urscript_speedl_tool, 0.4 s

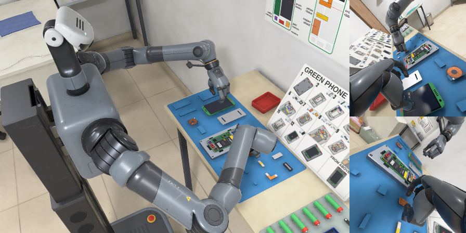R 202 961 786, 21 97 11, -26 -5 96, 8, tips 17 29 108, 25 64 109, 6 43 74, -13 40 67. L 93 895 1041, 0 100 0, -51 0 86, 22, tips 17 -19 108, 26 -73 110, 6 -44 75, -13 -40 67. Base. Camera 981, -7 69 72, 99 11 0

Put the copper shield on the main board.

speedl(in_tool([0.004, -0.005, 0.020, 0.01, -0.02, -0.01]), a=5) # right
rq_move(233) # right
set_thumb([0.000, 0.000, 0.000]) # right
set_index([0.000, 0.000, 0.000]) # right
set_middle([0.000, 0.000, 0.000]) # right
set_ring([0.000, 0.000, 0.000]) # right
speedl(in_tool([0.000, 0.000, 0.000, 0.00, 0.00, 0.00]), a=5) # left
rq_move(195) # left
set_thumb([0.000, 0.000, 0.000]) # left
set_index([0.000, 0.000, 0.000]) # left
set_middle([0.000, 0.000, 0.000]) # left
set_ring([0.000, 0.000, 0.000]) # left
set_base([0.000, 0.000, 0.000])
